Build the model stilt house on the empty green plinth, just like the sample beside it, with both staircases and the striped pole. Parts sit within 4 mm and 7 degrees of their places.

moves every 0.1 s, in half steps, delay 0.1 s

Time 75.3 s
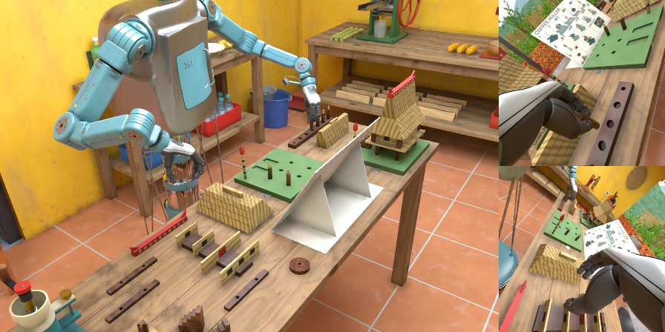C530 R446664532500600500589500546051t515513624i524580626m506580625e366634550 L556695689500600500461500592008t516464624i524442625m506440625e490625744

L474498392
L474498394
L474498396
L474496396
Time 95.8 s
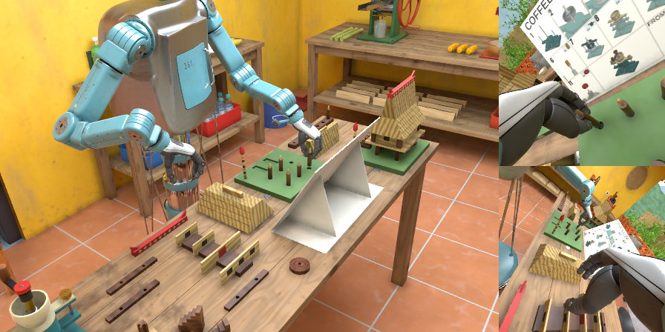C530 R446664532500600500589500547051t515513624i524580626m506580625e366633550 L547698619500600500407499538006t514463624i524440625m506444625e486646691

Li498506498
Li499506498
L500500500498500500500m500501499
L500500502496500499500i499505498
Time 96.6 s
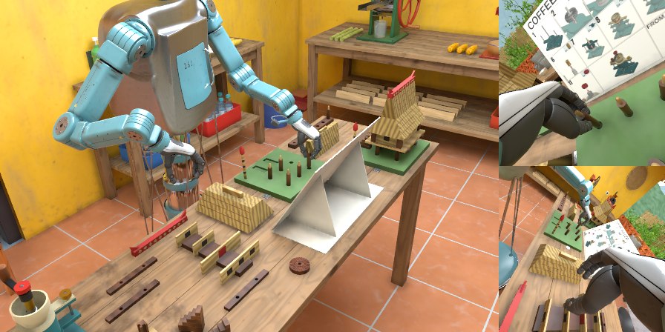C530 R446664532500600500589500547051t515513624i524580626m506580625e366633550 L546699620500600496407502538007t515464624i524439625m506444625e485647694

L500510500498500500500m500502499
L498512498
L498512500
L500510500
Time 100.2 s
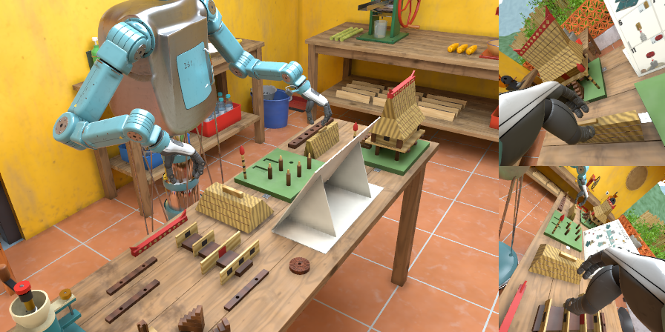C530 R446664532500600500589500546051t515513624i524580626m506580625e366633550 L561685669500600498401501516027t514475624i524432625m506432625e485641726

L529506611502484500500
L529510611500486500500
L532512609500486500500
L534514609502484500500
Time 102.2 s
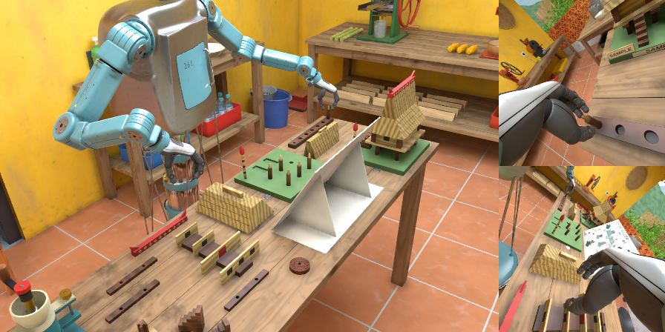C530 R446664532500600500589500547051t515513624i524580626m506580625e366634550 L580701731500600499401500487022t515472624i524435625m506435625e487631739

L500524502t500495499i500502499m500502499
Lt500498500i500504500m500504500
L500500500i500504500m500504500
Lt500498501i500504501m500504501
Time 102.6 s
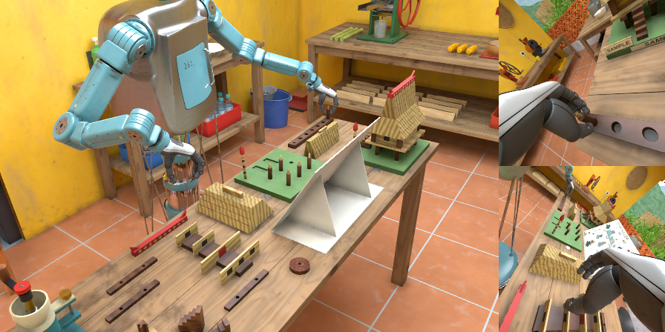C530 R446664532500600500589500547051t515513624i524580626m506580625e366633550 L580704731500600500401500487014t515468624i524440625m506439625e487632738

Lt500497500i500503500m500503500
Lt500496500
Lt500496499i499503499m500502499
Lt500492497i499505498m500504498
Lt501488496i499507498m500506497
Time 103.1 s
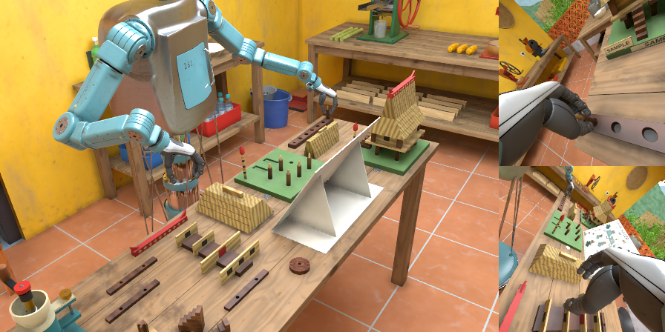C530 R446664532500600500589500547051t515513624i524580626m506580625e366634550 L580704731500600500401500486010t515466624i524442626m506441625e487632738

L498486500i499506498
L496458497i499506498m500506498
L488442478
L472448442
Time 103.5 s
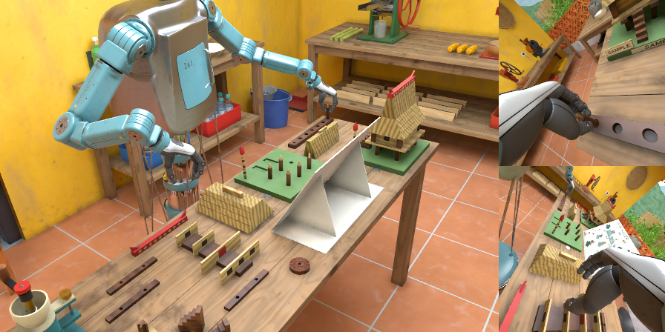C530 R446664532500600500589500547051t515513624i524580626m506580625e366633550 L579699731500600500401500486008t515465624i524443625m507442625e485631741

L458462417t501488496
L455474407500500502500
L456480403
L455484401e490522478
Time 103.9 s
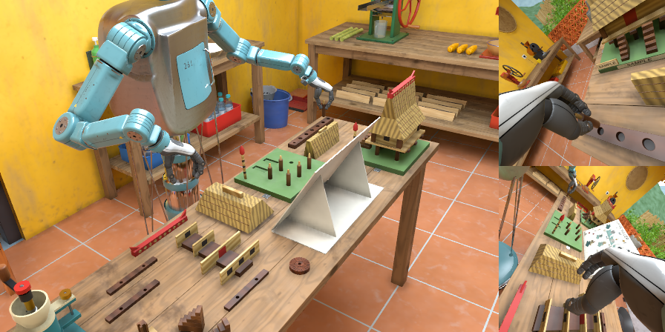C530 R446664532500600500589500546051t515513624i524580626m506580625e366634550 L571691714500600500401500486008t515465624i524443625m507442625e480635741

L455484401
L455486401
L453490398
L451492400
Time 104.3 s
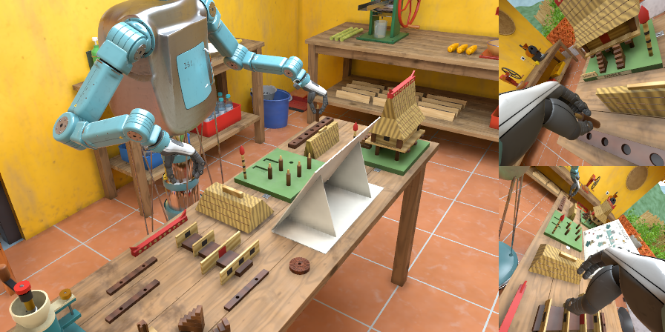C530 R446664532500600500589500547051t515513624i524580626m506580625e366633550 L561688693500600500401500486008t515465624i524443625m507442625e478640733

L451496400
L451500398
L451504398e497526438
L452506402e497524438
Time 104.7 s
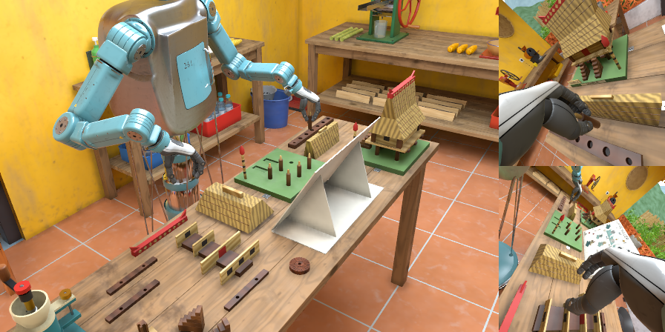C530 R446664532500600500589500547051t515513624i524580626m506580625e366633550 L550687672500600500401500486008t515465624i524443625m507442625e476647721

L454510405e493522434
L452512402e490520429
L453514400e488516427
L452516402e492512428
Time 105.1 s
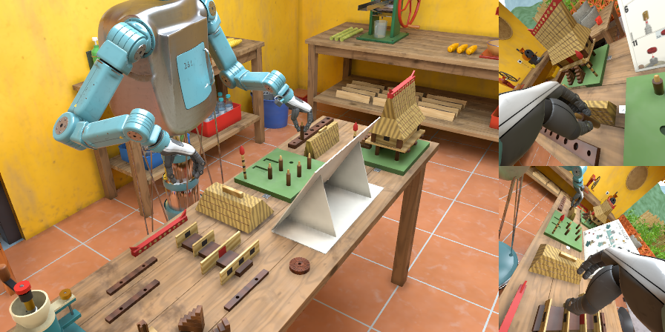C530 R446664532500600500589500547051t515513624i524580626m506580625e366633550 L540689651500600500401500486008t515465624i524443625m507442625e474651707

L455518407e505504438
L458526417e505500446
L470534440
L483538469t502489497m499507497
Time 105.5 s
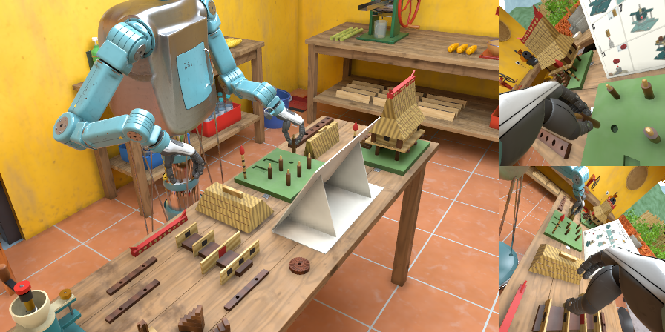C530 R446664532500600500589500547051t515513624i524580626m506580625e366633550 L531694633500600500401500486008t515465624i524443625m507442625e474651695

L494528491
L498514500
hold
hold
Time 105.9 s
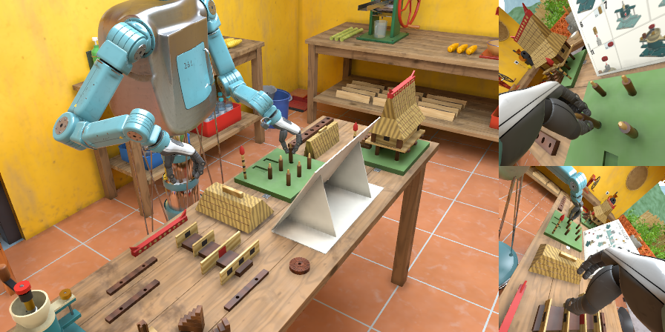C530 R446664532500600500589500547051t515513624i524580626m506580625e366633550 L530699631500600500401500486007t516465624i524443625m506443625e473652694

L500500502
L502502502502500502500
L504504503504500503500
L502506500
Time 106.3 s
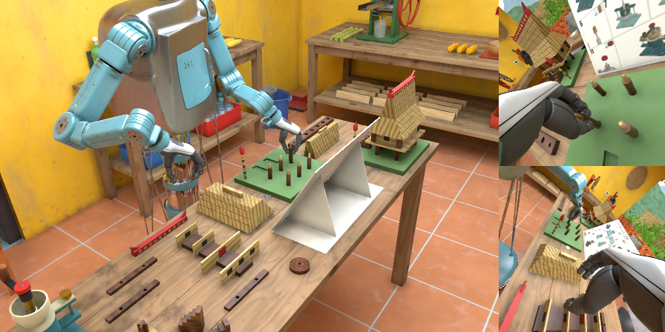C530 R446664532500600500589500547051t515513624i524580626m506580625e366633550 L530699631499600501401499486007t516465624i524443625m506443625e474652694

L500508500
L498510500
L500510500t500489496m500505497
L500510500
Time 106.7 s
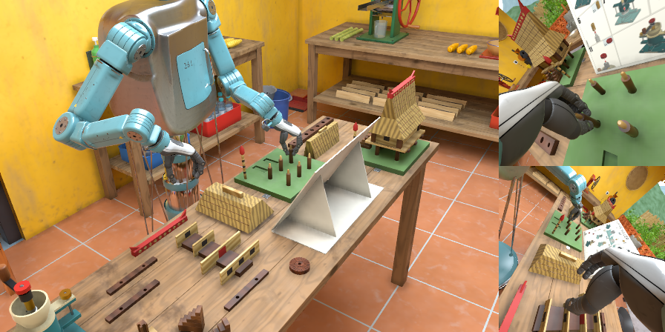C530 R446664532500600500589500546051t515513624i524580626m506580625e366633550 L530701631498600501401499486007t516465624i524443625m506443625e474652693

L500510500
L500510500
L500510500
L500510500
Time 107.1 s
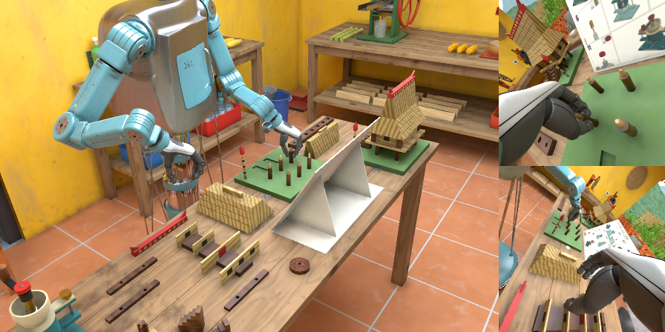C530 R446664532500600500589500547051t515513624i524580626m506580625e366633550 L530703631499600501401499487007t516465624i524443625m506442625e473652693

L500508500
L500506500
hold
L500500500
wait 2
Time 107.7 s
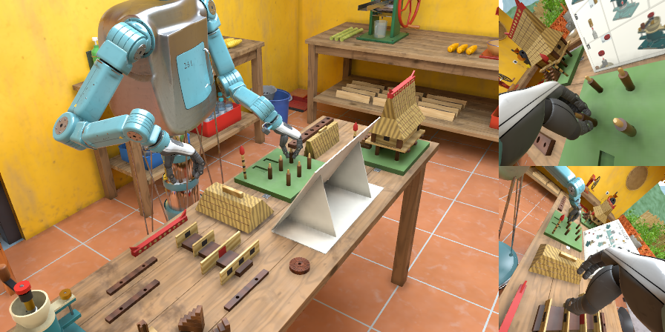C530 R446664532500600500589500547051t515513624i524580626m506580625e366633550 L530704631499600501401499486007t516465624i524443625m506442625e473652693

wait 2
Lt499490497
R497498493500502500500t500503500i500496500m500497500 Lt499493498i499504499m500504499
R489492468500506500500t500505500i500495500m500495500 L500502502t500498500i500501500m500501500
R479484437500512500500t500505500i500495500 Lt500501500i500499500m500499500
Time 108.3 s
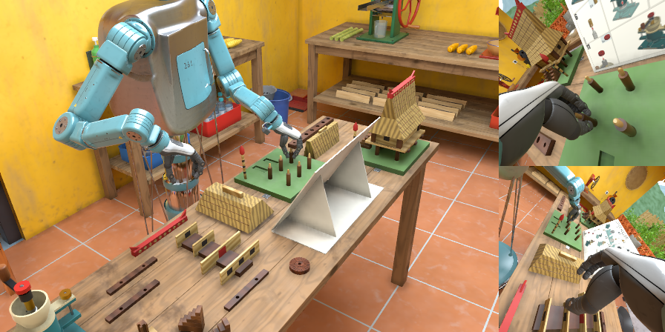C530 R445664529500600500589500545046t515516624i524577626m506577625e366633550 L530704631499600501401499487008t516465624i524442626m506442625e473652693

R471478414500518500500t500505500i500495500m501495500 Li500499500
R465476400500522500500t499500500i500499500m501500500 Lt500502500i500498500m500498500
R461476396500524500500t500510498i499494499m500495499 Lt500502500i500498500m500497500
R462476394500524502500t500502500i500499500m500498500 L500494500t500507500i500492500m500492500
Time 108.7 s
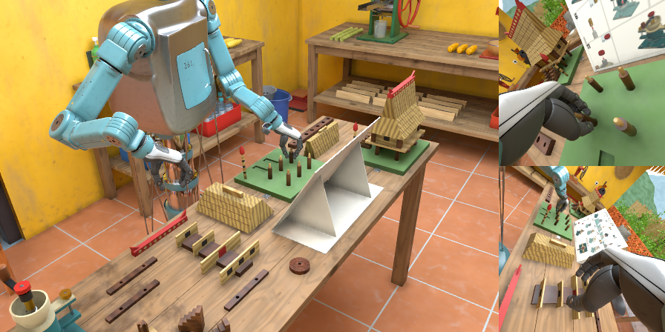C530 R438659510501600501595499531037t515520624i524572625m507574625e366629545 L530704631498600501401499486013t516468624i525440626m506440625e473652693

R462476392500524502500t501508499i500495499m500496499 L500468500t500507500i499492500
R461476389498522502500t500498501i500502500m500501501 L504440501500502500500m500495500
R459476389498522500500i500502500 L511416506500508500500m500498500
R461474389498524500500 L522406516500516500500m500499500
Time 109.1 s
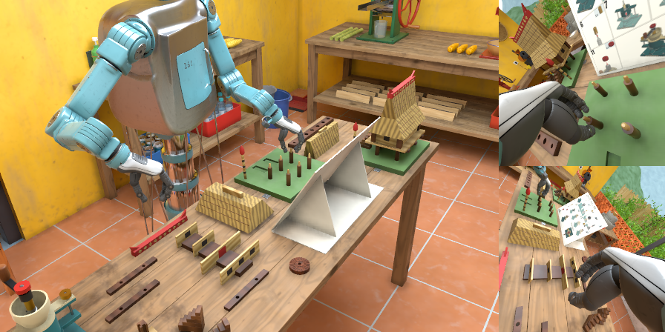C530 R430654487501600501599499515033t515523624i523571625m507572625e368623536 L531693632499600501401499489027t516474624i524432626m506433625e475651694

R462470392498524502500t500498500 L534414526500526500500
R464468394498524502500 L543428534500534500500e548478551
R465472398498522502500 L546432537500536500500e551472556
R467476409498520502500 L546434537500536500500
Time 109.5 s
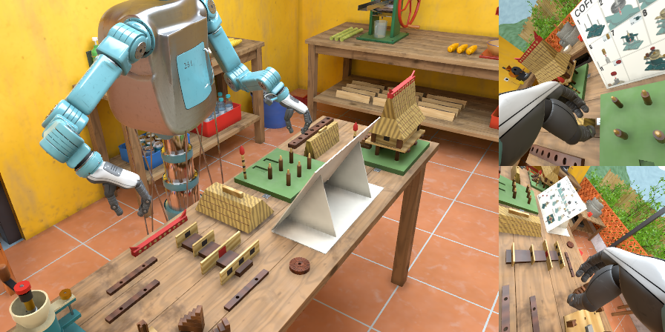C530 R422648465501600501600499499036t515521624i524572625m506572626e373613526 L539677638499600501401499511027t516474624i524432626m506432625e484647704

R476484431498516502500 L547432535500538502500
R486492453498510502500 L549432535500538500500
R494498477 L548432537500536500500
L548432539500536500500
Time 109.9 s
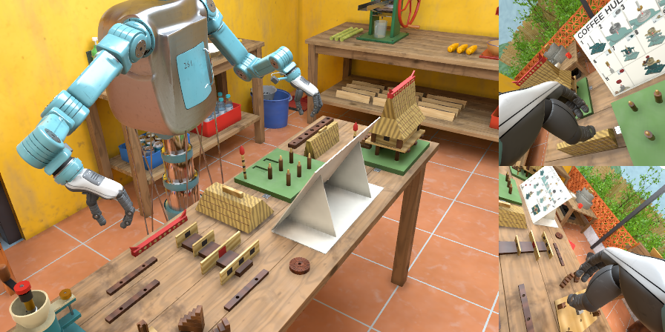C530 R418645454501600500600499491036t515521624i524572625m506572626e377606521 L549663645500600502407499537027t516474624i524432626m506432625e493640714

L548432539498538500500
L548432539498538502500
L548432537500536502500
L547434535500536500500
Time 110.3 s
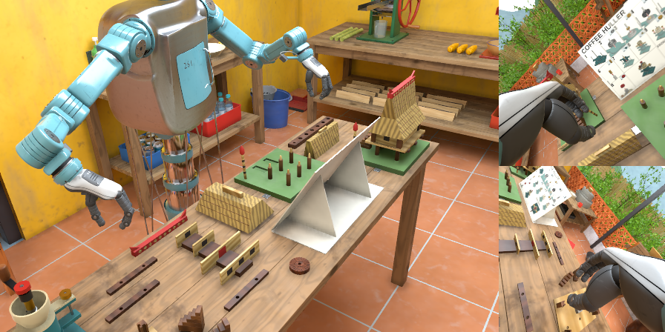C530 R418645454500600500600500491036t515521624i524572625m506572626e377606521 L559648653499600501421499561027t516474624i524432626m506432625e502630721

L547436535498538500500
L545436534498536500500
L543436534500534500500
L538444529500530500500
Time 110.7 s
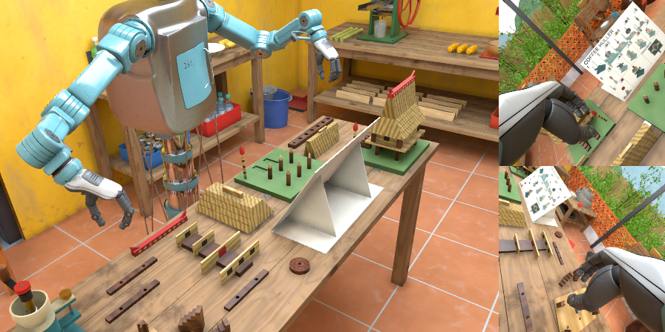C530 R418645454500600500600500491036t515521624i524572625m506572626e377606521 L568635660500600501439500579027t516474624i524432626m506432625e509620723

L529458521500522500500
L518472515500514500500
L507486507500508500500
hold
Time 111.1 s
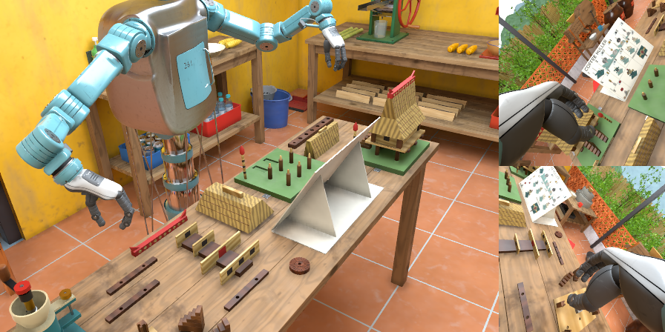C530 R418645454500600500600500491036t515521624i524572625m506572626e377606521 L573628664500600500449500586027t516474624i524432626m506432625e513614722

hold
B500499501
B497494509
B491484522
B486473536
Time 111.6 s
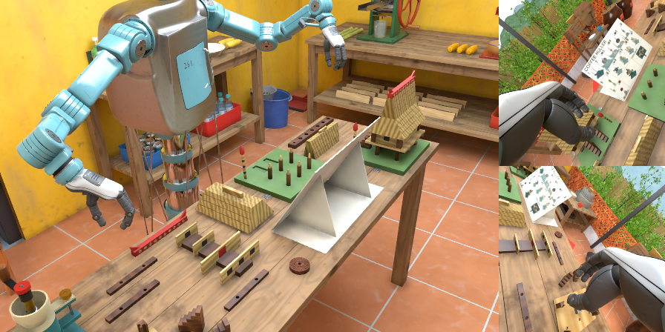C530 R421645453500600500600500493036t515521624i524572625m506572626e378606517 L571629666500600500448500585027t516474624i524432626m506432625e507614723

B482463549
B479455559
B476450567
B475447571
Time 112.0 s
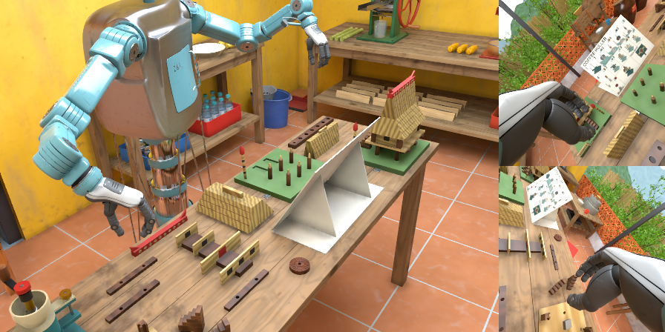C530 R437645442500600500600500509036t515521624i524572625m506572626e386606498 L552628676500600500435500576027t516474624i524432626m506432625e478614723

B475446572
B476448570
B477452565
B480458557
